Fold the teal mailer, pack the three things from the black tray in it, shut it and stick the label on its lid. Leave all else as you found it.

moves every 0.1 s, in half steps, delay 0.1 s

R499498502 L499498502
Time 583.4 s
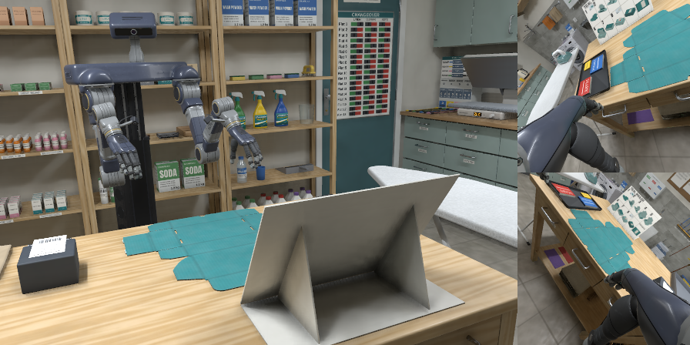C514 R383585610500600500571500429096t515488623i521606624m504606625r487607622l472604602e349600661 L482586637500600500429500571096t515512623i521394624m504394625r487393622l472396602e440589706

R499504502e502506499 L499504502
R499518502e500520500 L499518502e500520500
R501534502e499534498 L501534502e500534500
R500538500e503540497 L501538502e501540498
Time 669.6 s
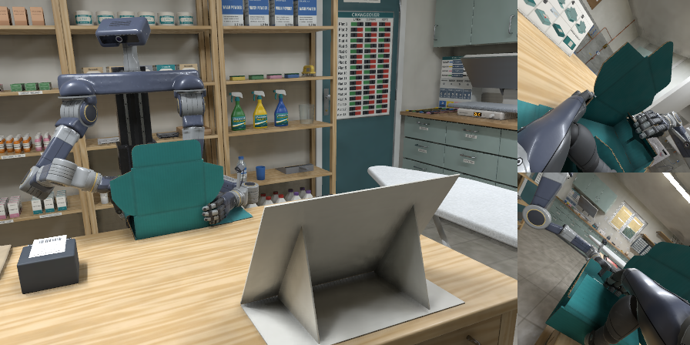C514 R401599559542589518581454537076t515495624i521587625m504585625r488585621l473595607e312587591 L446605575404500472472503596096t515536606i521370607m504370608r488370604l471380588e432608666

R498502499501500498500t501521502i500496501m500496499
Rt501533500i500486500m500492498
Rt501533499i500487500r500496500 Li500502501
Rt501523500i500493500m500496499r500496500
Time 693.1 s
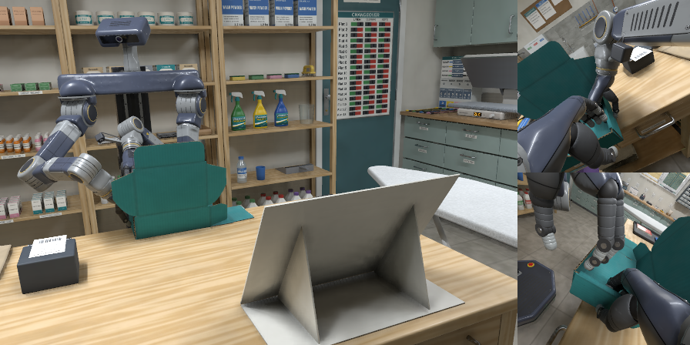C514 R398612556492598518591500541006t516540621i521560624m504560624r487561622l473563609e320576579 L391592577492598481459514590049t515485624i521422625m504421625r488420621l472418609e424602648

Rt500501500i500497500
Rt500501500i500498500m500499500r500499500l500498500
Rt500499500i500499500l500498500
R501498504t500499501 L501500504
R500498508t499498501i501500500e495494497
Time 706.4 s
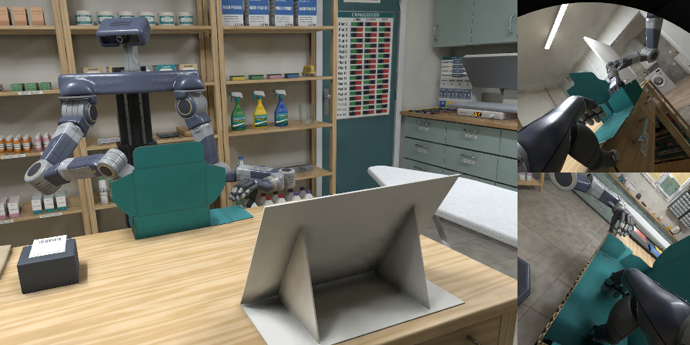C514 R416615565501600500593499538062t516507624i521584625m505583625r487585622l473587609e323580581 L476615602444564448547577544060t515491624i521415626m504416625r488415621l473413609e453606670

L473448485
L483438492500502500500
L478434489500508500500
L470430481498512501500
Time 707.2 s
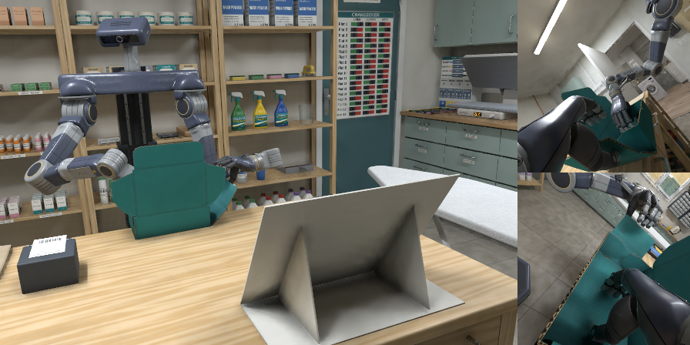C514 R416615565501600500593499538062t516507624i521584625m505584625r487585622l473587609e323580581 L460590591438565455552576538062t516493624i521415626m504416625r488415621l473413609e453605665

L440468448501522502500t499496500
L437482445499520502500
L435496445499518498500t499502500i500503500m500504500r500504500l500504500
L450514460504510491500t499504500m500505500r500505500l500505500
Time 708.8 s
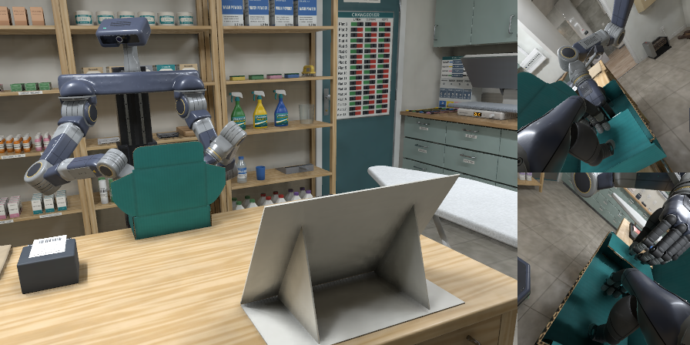C514 R415615565501600500593499538062t515507624i521584625m505584625r487585622l473587609e323580581 L441596576483598493590518539010t516470622i521447623m504443623r488439622l473437609e463594647

L498510499513500465500i499501499
L502506501514500467500t500498500i500497501m500496501r500497500l500497500e521472478
L509502504514500469500t500507503i500491502m500492502r500497500l500496500e530466481
L516500506510500476500t499521505i500483503m500480503r500491500l500487500e528472488
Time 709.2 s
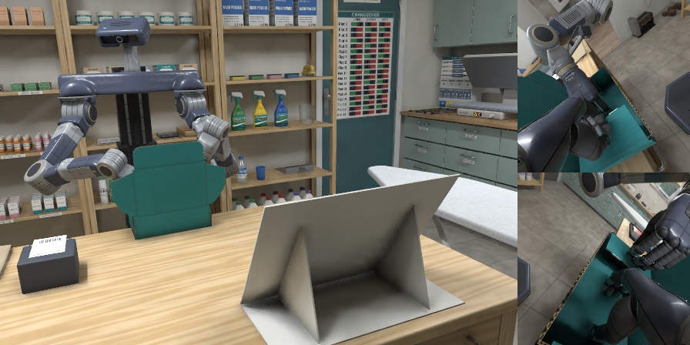C514 R415615565501600500593499538062t515508624i521584625m505584625r487585622l473587609e323580581 L441598576509599504591490539000t516459620i520448622m504445622r488438622l473436609e466589642

L519498507506500486500t499513504i500487503m500490502r500497500l500497500e524482497
L523502508499500502500t499515502i500480502m500485502r500491500l500492500e526494518
L525506508491500519500t500503500i500488501m499494501r500498500l500501500e523508537
L523512508487500528500t500510500i500481500m500489500r500490500l500491500e510522545
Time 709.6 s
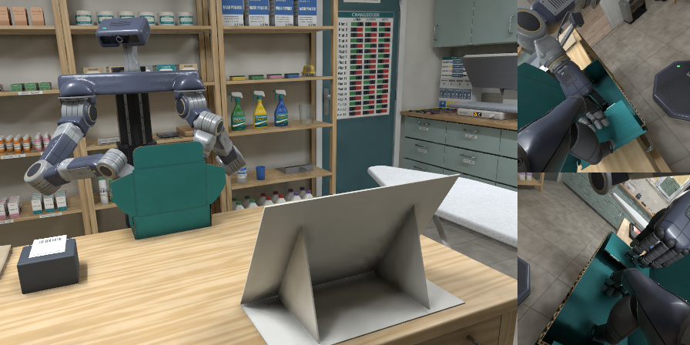C514 R415615565501600500593499538062t515508624i521585625m504584625r487585622l473587609e323580581 L445597578519598508590479539028t515475624i521433625m504430625r488431622l473428610e472584641

L516518506486500533500t500503500i500490500m500497500r500497500l500497500
L509524502487500535500t500511500i500486499m500489500r500490500l500491500
L502528501488500532500t500505500i500501500m500492501r500495500l500495499
L498532499t500505500m499491501r500495500
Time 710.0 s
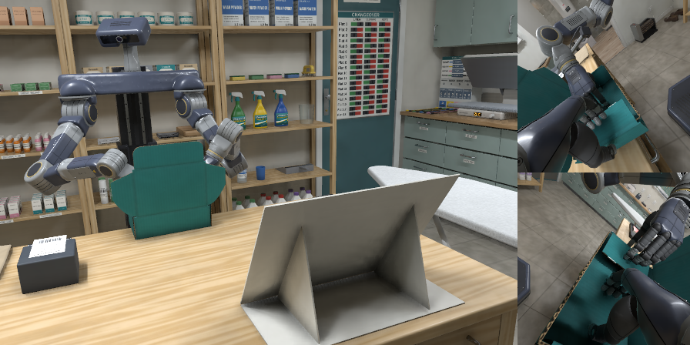C514 R415615565501600500593499537062t515507624i521584625m504584625r487585622l473587609e323580581 L447600578496600498592504540048t515482624i521416625m504423624r488423622l473421610e472590650

L495536495500500500500t500495500m500502501r500505500l500502500
L491536496506500486500i500505500m500499500r500505500l500505500
L491532496509498479500t501492500i500503500m500502500r500502500l500502500
L493518498506500484500
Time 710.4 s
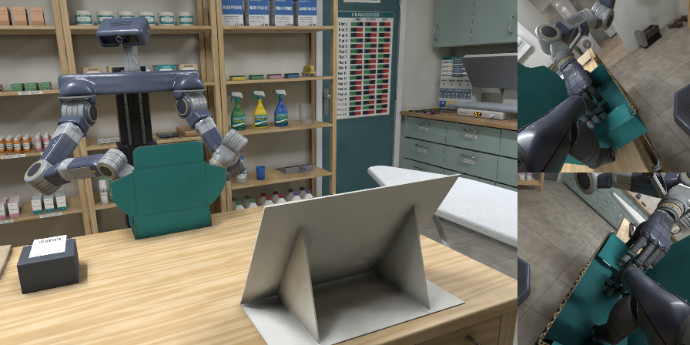C514 R415615565501600500593499537062t515507624i521584625m505584625r487585622l473587609e323580581 L446607578493600497592507540050t515483624i521418625m504417625r488422622l473420609e469593653

Lt500494499i500503500m500503500r500501500l499500500
L500504500500500500500m500503500
Lt500494499i500504500m500503500l500502500
Lt500493499i500504500m500503500r500502500l500502500
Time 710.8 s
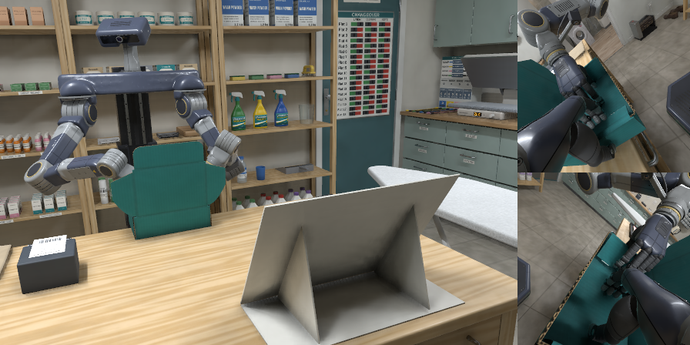C514 R415615565501600500593499538062t515507624i521584625m504584625r487585622l473587609e323580581 L446609578501600500592499540045t515480624i521421625m504418625r488423622l472421609e469593652

Lt500492499i500505500
Lt501490498i500505499m500503499l500502500
Lt501488498i500506499m500503499r500502499
Lt501487498i500506499
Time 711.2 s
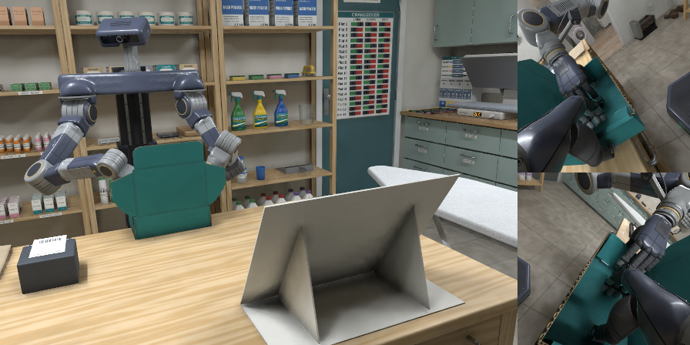C514 R415615565501600500593499538062t515507624i521584625m504584625r487585622l473587609e323580581 L446609578501600500592499540042t515479624i521423625m504421625r488424622l472423609e469593652

Lt501486498i500506500m500503500r500502500l500501500
Lt501485497i500507499l500501500
L496500499l500502500
Lt500490498i500504499r500501500
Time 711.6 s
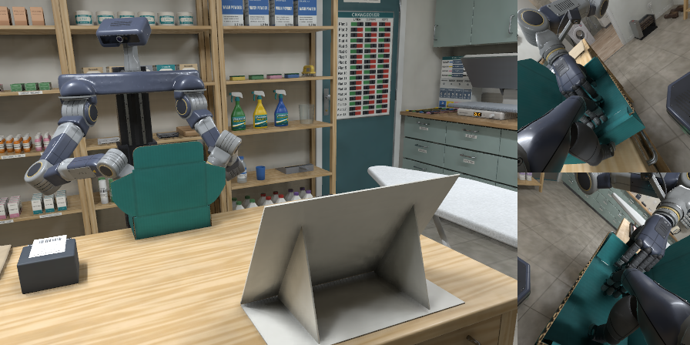C514 R416615565501600500593499538062t515507624i521584625m504583625r487585622l473587609e323580581 L446609578501600500592499540037t515477624i521425625m504424625r488426622l472424609e469593652

Lt500494499i500501500m500499500r500501500
Lt500493499
L499504502t501484496i500506499m500502499r500502500
L505508505t502478494i499509498m500504499r500503499
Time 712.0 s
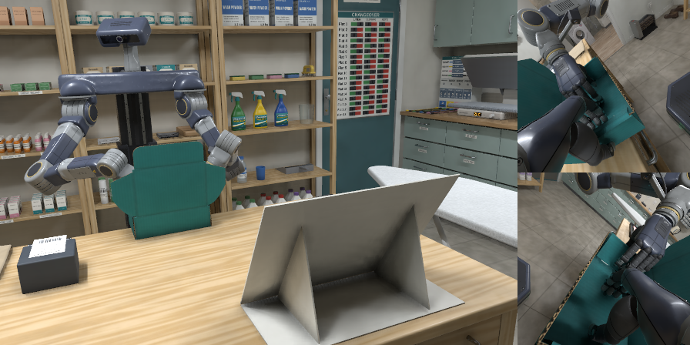C514 R416615565501600500593499538062t515507624i521584625m504583625r487585622l473587609e323580581 L446609578501600500592499540037t515477624i521426625m504424625r488427622l472426609e469593652

L508510506498500507500t502477494i499511498m500505499
L507510504495500512500t502480494i500511498m500504500r500503499l500502500
L505510503491502521500t503483495i500511498m500504500l500503500
L505510503489502528500t503484495i500511498m500504500l500504500
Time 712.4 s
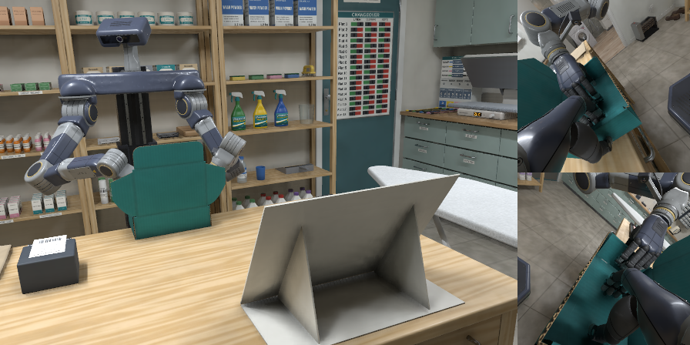C514 R416615565501600500593499538062t515507624i521584625m504583625r487585622l473587609e323580581 L449610579497600498591503540021t515466622i520431624m504429624r488430621l472426609e469594654

L502510501488500530500t503484495i500512497m500504499r500502500
L500510500488500530500t503484495i500514496m500505499l500502500
L496510501490500525500t503483495i499515496m500505499l500502500
L494508500494500516500t502484494m500505498r500503500
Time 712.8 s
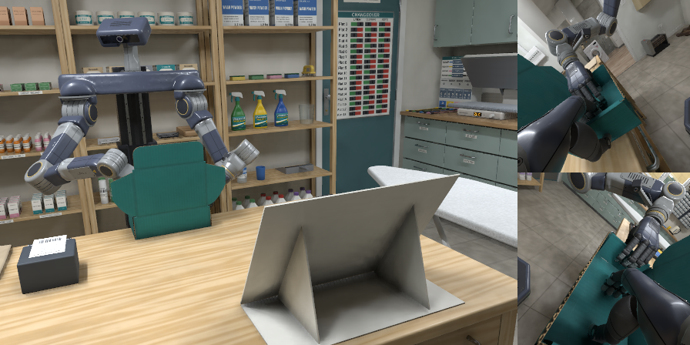C514 R416615565501600500593499538062t515507624i521584625m504583625r487585622l473587609e323580581 L450611579477597489589525539015t515462621i521433625m504431624r488431621l473430609e466597658

L491506498500502500500
L489506497508502483500t503486495
L488508495511500474500r500503500
L488508495513500472500
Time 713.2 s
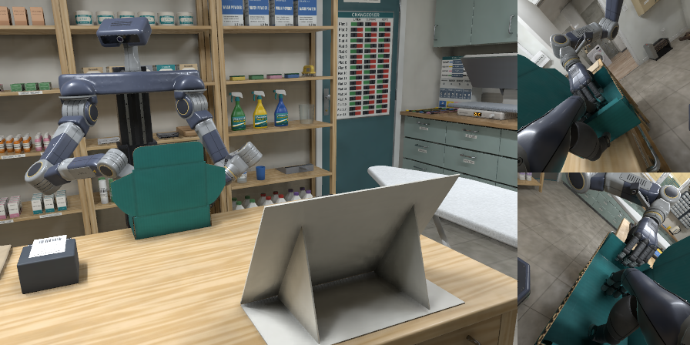C514 R416615565501600500593499537062t515507624i521584625m504583625r487585622l473587609e323580581 L450611580477597490589525539010t515460620i520436624m504434623r488433621l473431609e466597658

L490510494519502480500
L492512494529502492500r500502499
L494512493532502497500t502485494m500501500r500501500
L495514495531502500500
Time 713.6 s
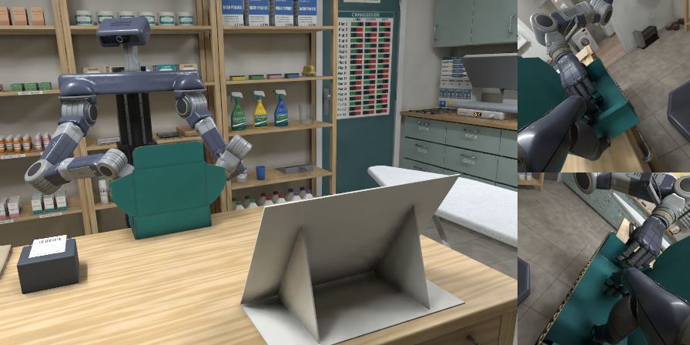C514 R416615565501600500593499537062t515507624i521584625m504583625r487585622l473587609e323580581 L450611579492600504591506540010t515461621i520437624m504435622r488435621l473431609e469593652

L495514497521500500500t502484494i500510497r500501500
L496512499508500500500
hold
Lt502481493i500512496m500504500r500502499l500503500
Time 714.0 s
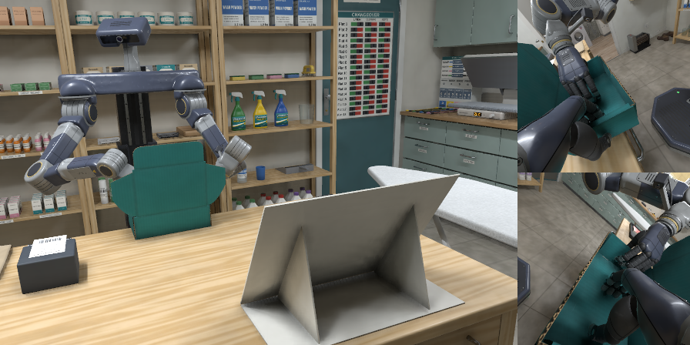C514 R415615565501600500593499537062t515507624i521584625m504583625r487585622l473587609e323580581 L450611579492598519592500540011t515462621i520437624m504435622r488435621l473431609e471588647

L496512501501500502500
L496508501495500514500
L499504502489500528500e499514519
L499502502487500535500
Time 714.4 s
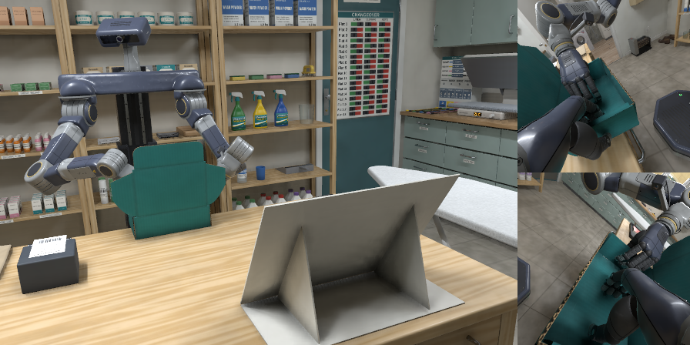C514 R416615565501600500593499537062t515507624i521584625m504583625r487585622l473587609e323580581 L450611579486598516591507540009t515461622i521438623m504437623r488436620l473434609e471589647

L496500501485500535500r500501500
L494500500485502535500t502483493i500511496m501503499l500502500
L496500499484502533500t502482493i500511497m500502500
L494500500490500524500i499510497
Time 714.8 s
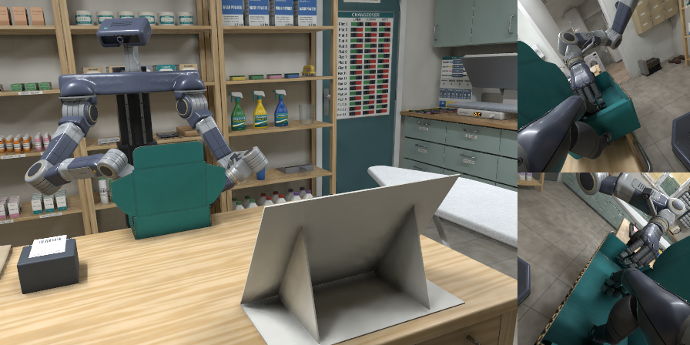C514 R416615565501600500593499538062t515507624i521583625m505583625r487585622l473587609e323580581 L450611579462592506587533538005t515460622i521440623m504439622r488437620l472434609e470592651

Lm500501500r500501500
Li499509496
hold
hold
L491500496504498491500r500501500
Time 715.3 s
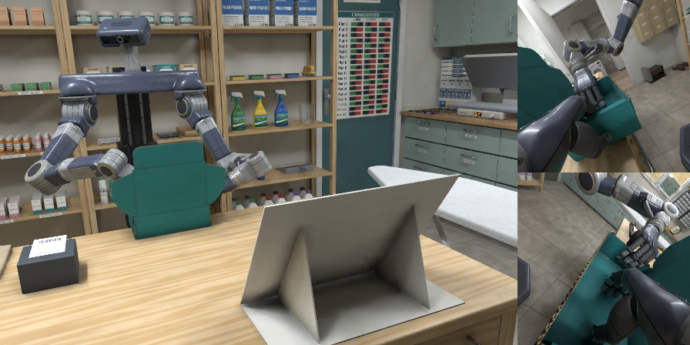C514 R416615565501600500593499538062t515507624i521584625m505583625r487585622l473587609e323580581 L450611579457590504585539536005t515461622i520441624m504440623r488438620l472434609e469593652

L489500497510498476500
L488500495513500472500
L488502495514500469500m500502499l500501500
L489504497514498467500l500501500
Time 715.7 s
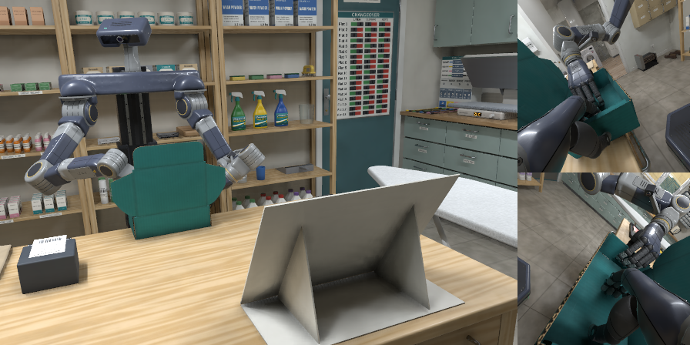C514 R416615565501600500593499538062t515507624i521584625m505583625r487585622l473587609e323580581 L450611579474596511590520539005t515460622i520440623m504439623r488439620l473436609e470591650

L489506497512500470500t502481492i500511496m500504498r500501500
L491506496509500481500m500504499l500501500
L493506498l500501500
Li500510497r500501500
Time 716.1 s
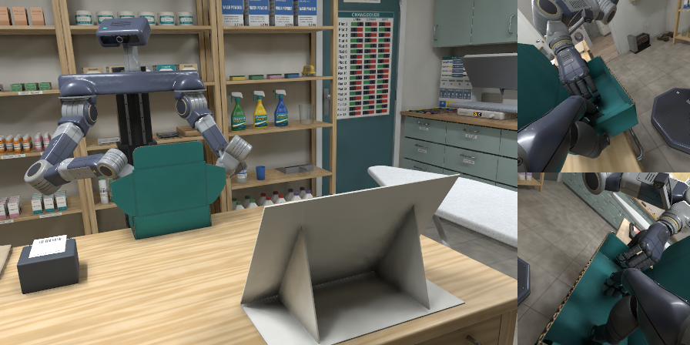C514 R415615565501600500593499537062t515507624i521584625m504583625r487585622l473587609e323580581 L450611579492598519591500540004t515460622i521441623m504440622r488439620l473437609e472588647

Lt503480492l500501500
R496520501 Lr500502500l500501500
R496504501501504502500 Li499509497
R497484503501508502500
R499462502499518498500
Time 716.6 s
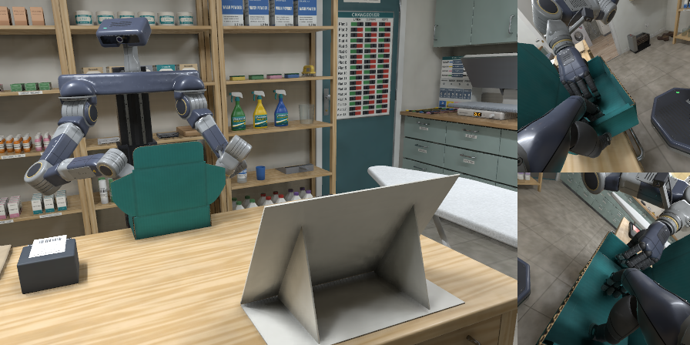C514 R415614565501600500593499536061t515509624i521585626m504584625r487585622l473587609e323580581 L450611579492598519592500540004t515460623i521442623m504440623r488440621l473438609e472588647

R499450502501530496500i500499500 Lt502479491i500510496m500504498r500502499l500501500
R499498502500500500500 L499498502
L499498502500500500500
hold
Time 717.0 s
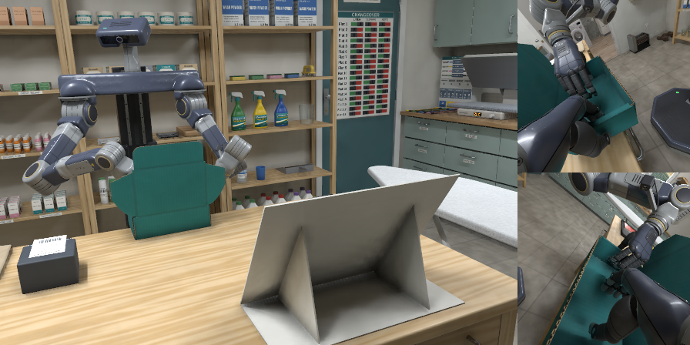C514 R415611565501600500595499530060t515509624i521584626m504584626r487585622l473587609e321580581 L450610579492598519592500540004t515460623i521441624m504440623r487440621l473439609e472588647

hold
hold
R499496502500502500500
R497482505499512498500 L498502501
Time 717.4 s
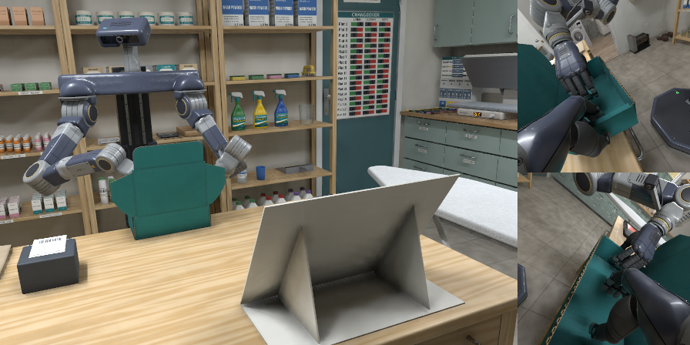C514 R415611565501600500595499530060t515509624i521584626m504584626r487585622l473587609e322580581 L450610579492598519592500540004t515459623i521441624m504440623r487440621l473439609e472589647

R496466509501524496500 L496506501
R496460509503530495500 L496508501
R496460507503530495500t500505501i500496500m500496500r500496500l500496500 L497510503
R495458512501532496500m500495500l500495500
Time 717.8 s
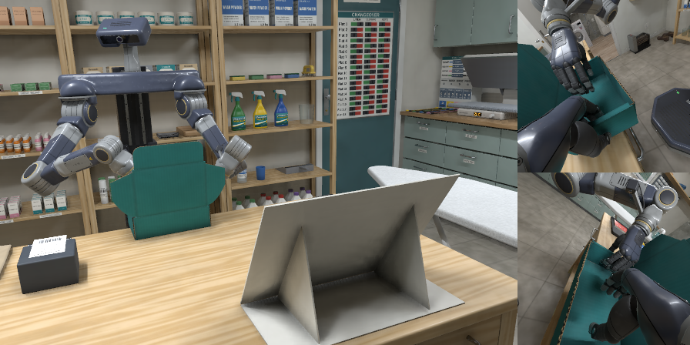C514 R415603567504600501599496513060t515509624i521584626m504584626r487585622l473587609e319581582 L450611579492598519592500540004t515460623i521441623m504440622r487440620l473439609e471589647

R497458518501534496500t500501501i499500500m500499500r500495500e488498501 L497510503
R496460524503536497500t501507499i500497499m500499499
R496464530503536497500t500501500i500498500m500499500 Lt502480492i499510497m500505498r501503499l500501500
R499468535503536495500t500505500i500496500m500497500
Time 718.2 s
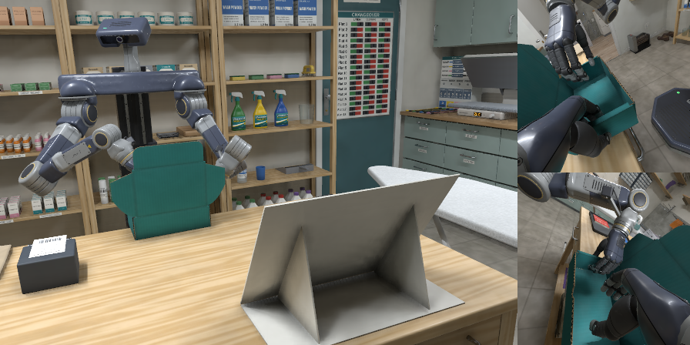C514 R414595571507600501599493486050t515515624i521580625m504581625r487580622l473582609e317581583 L450611579492598518591500540004t515460623i521441623m504440622r487440620l473439609e471589647

R506472538501534496500t500498500i500499500m500499500
R515480537501534496500
R523486537503536495500i500501500
R529492536503536495500t500499500
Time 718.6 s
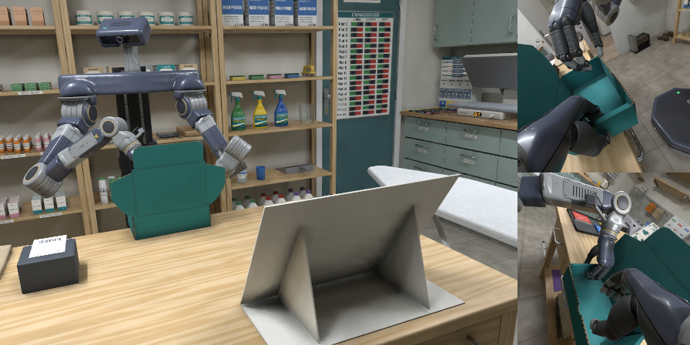C514 R416589579511599499591489460049t515515624i521578625m504579625r487580622l473582609e320583584 L450611579492598519592500540004t515460623i521441624m504440622r488440620l473440609e471589647

R532500533503536495500e550500492
R536504532503536495500
R536504532503536495500
R535506530501536496500
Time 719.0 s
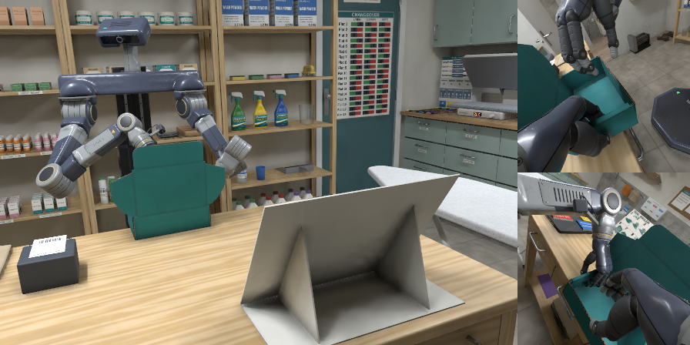C514 R424589586515599498577487437050t515514624i521579625m504579625r487580622l473582609e331583583 L450611579492598519592500540004t515460623i521441624m504440622r488440620l473440609e471589647

R533508530501536496500
R534508532503534495500
R534506532503534495500
R535512528501536496500
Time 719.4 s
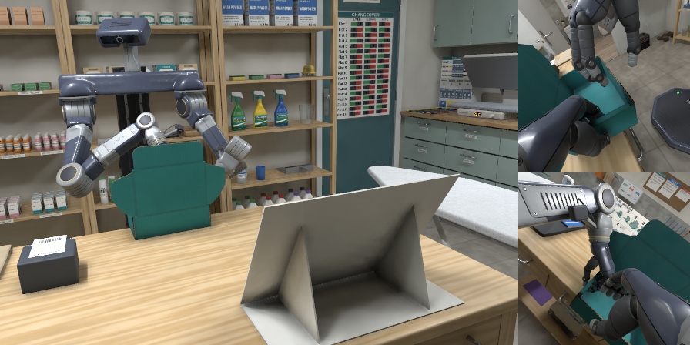C514 R432591592517598495556486419050t515514624i521579625m504579625r487580622l473582609e346584584 L450611579492598519592500540004t515460623i521441624m504440622r488440620l473440609e471589647

R533518522501532496500e559494517
R525520516501520498500
R517520510
R507520504 Lt502481492r500504498l500502500
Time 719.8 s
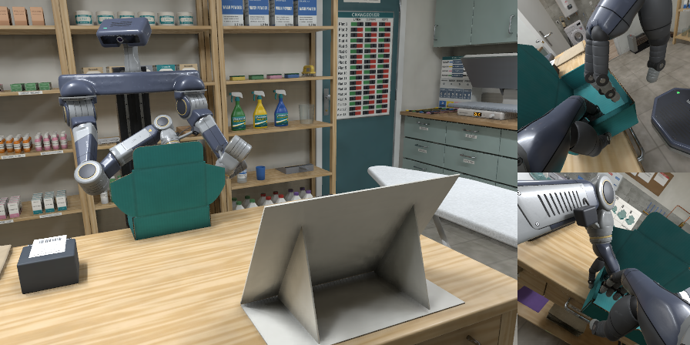C514 R438594596518598493539486409050t515514624i521579625m504579625r487580622l473582609e358583588 L450611579492598518592500540004t515460623i521441624m504440622r488440620l473440609e471589647

R502520501
R500520500
R500520500
R498520501 Lm501506498r500503499l501500500
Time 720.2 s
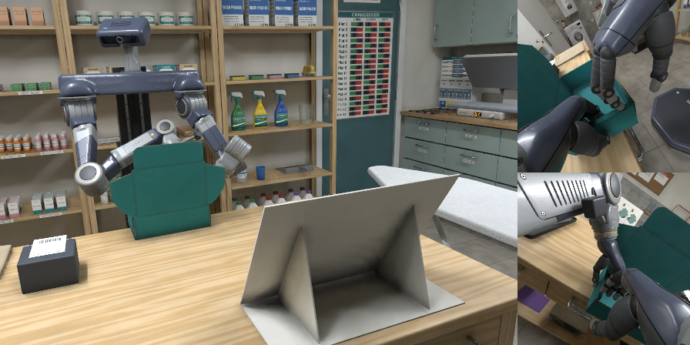C514 R440598597519598492539485409050t515514624i521579625m504579625r487580622l473582609e358585590 L450611579492598519592500540004t515460623i521441624m504440622r488440620l473440609e471589647

R498526501
R500530500
R500534500
hold
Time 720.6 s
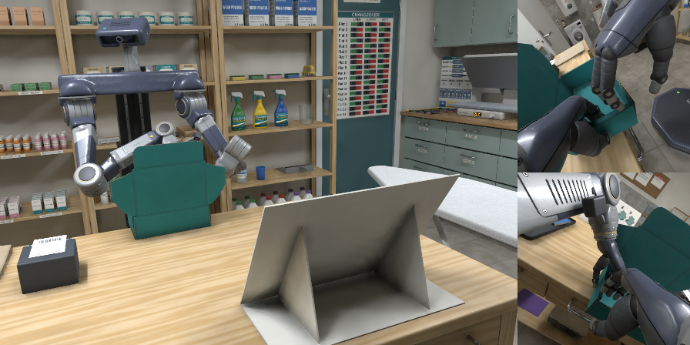C514 R440599597521597490539482410049t515514624i521578624m504579625r487580622l473582609e357586590 L450611579492598518591500540004t515460623i521441624m505440623r488440620l473440609e471589647

Ri501502502
hold
Ri501503502
R499528502 Li499509497r501504498l500502499
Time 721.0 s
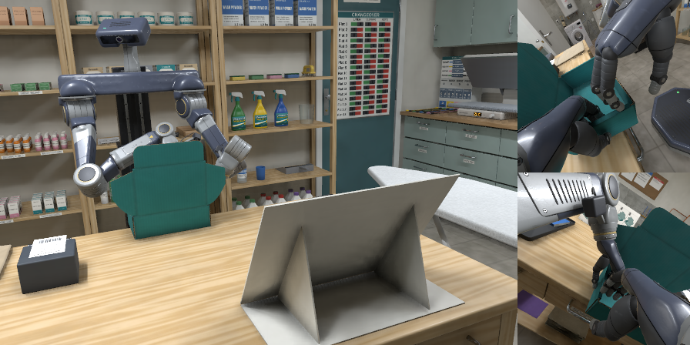C514 R440599596522597489539481410049t515514624i521578625m504579625r487580622l473582609e356586590 L450611579492598518591500540004t515460623i521441624m505440623r487440620l473440609e471589647

R498514501i501504502 L496508501
R498496501e508488492 L496506501t502485494i500507498m500504498r500503499l500501499
R496476499 L496504501t501495498i500502499m500501499r500501500l501500500
R489460497505496503500i500501500 L496500501t500501500i500499500m500499500r500499500l500499501
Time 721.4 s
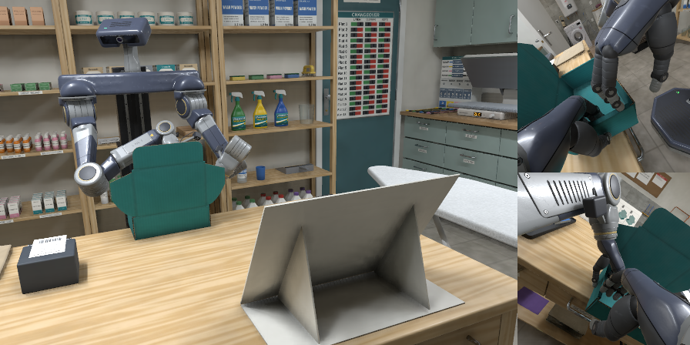C514 R439598597519598491539484409051t515514624i522581626m504579625r487580622l473582609e357585589 L450611579492598519592500540004t515460623i521441624m505440623r488440620l473440609e471589647

R475464490502482501500i499498499 L497496503t499502500i500498500m500498500r500498500l500497501
R463480477502470501500 L497490503t499503500i500497500m500497500r500496500l500496500
R457488471503464503500 L496474501t500504500i500496500m500496500r500495500l500495500
R454488469503462503500 L498454499t500517501i500487501m500487502r500489501l500489500e520478488
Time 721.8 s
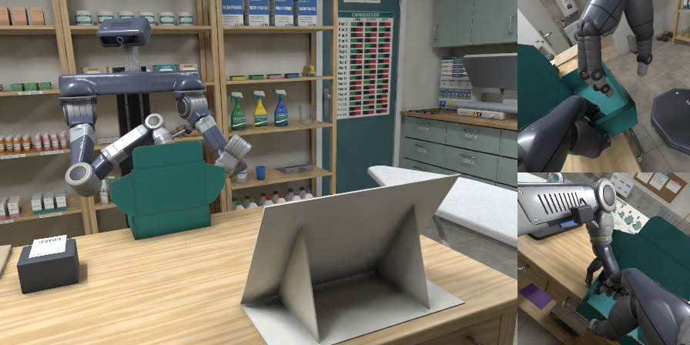C514 R434592593518598496553487416050t515514624i521579626m504579625r487580622l473582609e352584586 L450609579492598519592500540010t515463623i521438624m505437623r488437620l474437610e471589647

R457488471503462503500e420500487 L500432500t500519501i500485501m500485502r500489501l500488500e540458489
R458488470505462503500t500502500i500498500m500498500r500498499l500497500 L501420502500498500500t500516501i500489501m500490502r500489501l500489500e552446492
R460488469502462501500t500505500i500497500m500499500 L498428507498486501500l499492499e546458508
R458490470502464501500t500502500i500498500m500498500r500498500 L491448511496472501500t500504500m499499500e532484524
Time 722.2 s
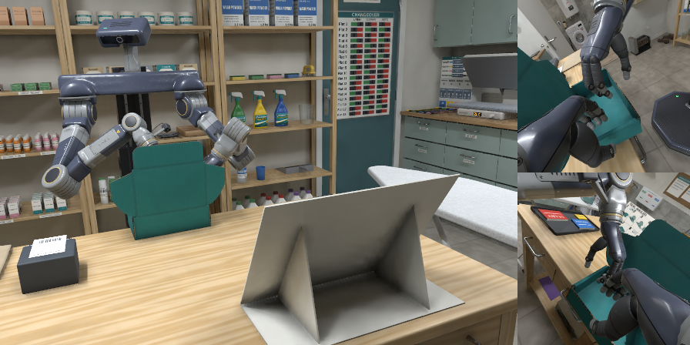C514 R425589586516599504575491435049t515515625i521578626m504579625r487579622l473580609e335584583 L450595579492598518591500542043t515481624i521423625m505423625r488424621l474423610e479581645

R460490468503464503500t500506499i500497499 L479464514496466501500e512506528
R461492465503462503500t500499500i500499500 L466474513496464501500e498518521
R463496463503462503500i500501500 L459486509498464499500
R463498463503462503500i500501500 L453498509498464499500t500502500i500498500m500498500r500498500l500498500
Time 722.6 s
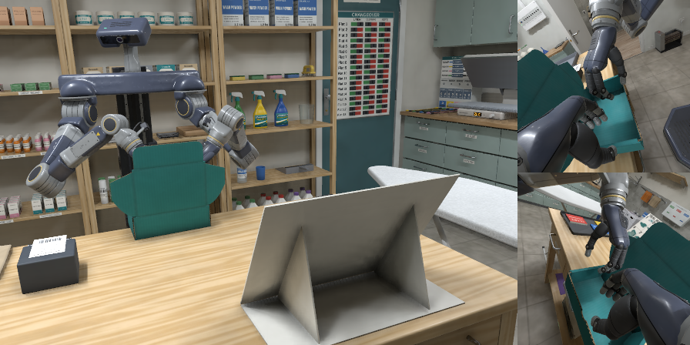C514 R416588579512599510591493459043t515519624i521576625m504577625r487577622l473579609e323583583 L444587581488598513577501564046t515484624i521423625m504423625r488422622l473420609e483580650

R463498465503462503500t500499500 L450502508496464501500
R463498465503462503500 L450500508496466501500i500498500r500498500
R464500466503462503500 L451498509496466499500
R466502466503464503500 L451498511496464499500
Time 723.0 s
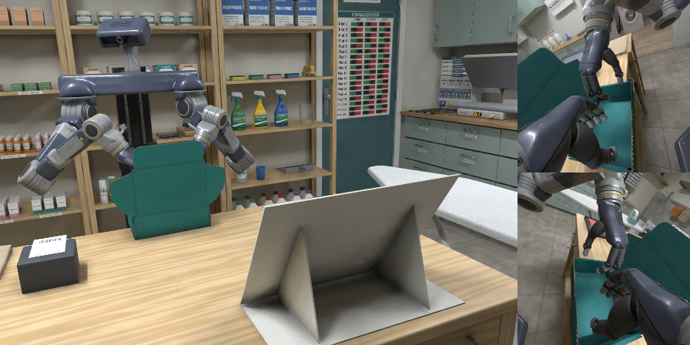C514 R408587570506599515599496486045t515517624i521576625m504577625r487577622l473579609e317580582 L433587582485599507557503582049t515485624i521421625m504421625r488421622l473418609e479587653

R467500463502464501500 L451498511496464499500
R467500463502462501500 L451500509496466499500
R470502465503462503500 L452500505496466501500
R474508466503462503500 L452500501496466501500
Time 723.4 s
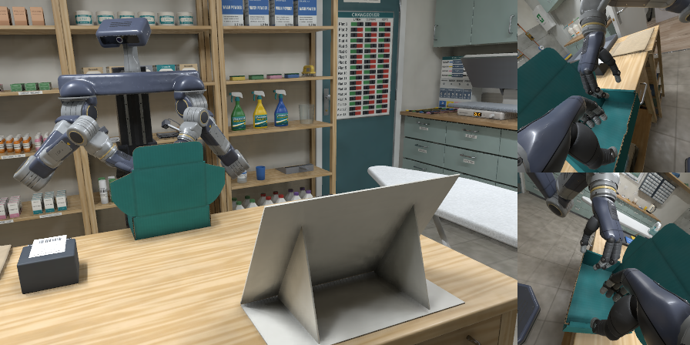C514 R401587562500598518599498514045t515517624i521576625m504577625r487577622l473579609e316576579 L423587583485599499533506594049t515486624i521421625m504421625r488420621l473418609e474591654

R486522471501462504500 L452504499496464499500
R497538480501466504500r500499500l500499500 L451506497496464499500e477500471
R499554490501478502500t500505499i500498500m500499500 L453506494496466499500
R497562497t500503500i500497500m500497500r500496500l500497500e502514508 L456506491496466499500
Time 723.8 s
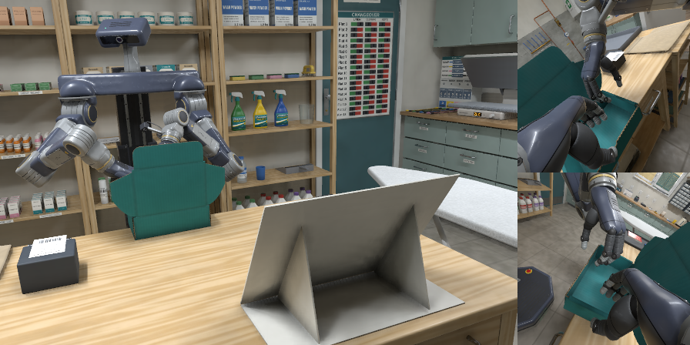C514 R398594556492598519592500540045t515517624i521576625m504577625r487577622l473579609e321571575 L412588582486599492507509599049t515486624i521421625m504421625r488420621l473418609e468592649

R498564501t500505500i500496500m500495500r500495500l500495500 L456508489496464501500
R500560500t500507500i500492500m500492500r500492500l500492500 L456508489496464501500
R501548502t500507500i500492500m499492500r500496500l500493500 L455508488496464499500
R501532504t500506499i500497500m500499500r500496500 L455506486496466499500
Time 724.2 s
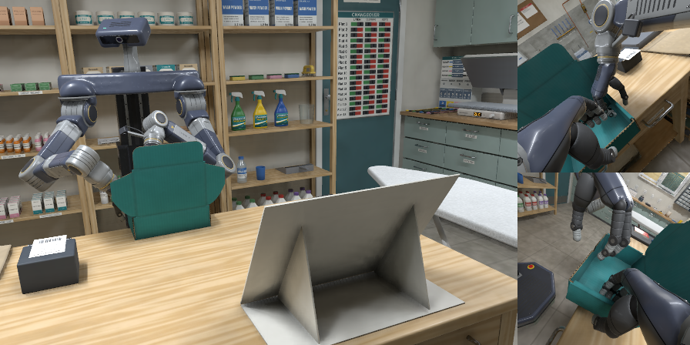C514 R398607556492598519591499541032t515524624i521570625m504571625r487570622l473572609e321575578 L403590579489598486480511597050t515486624i521421625m504421625r488420621l473418609e460591640

R501518504t500501500i500498500m500498500r500496500l500498500 L456512485496470499500
R502508506t500502500i500496500m500495500r500494500l500495500 L461518488496476499500
R499504504i500496500m500495500r500494500 L471522492498486501500
R499502504t500503500i500496500m500495500r500494500l500495500 L478522494
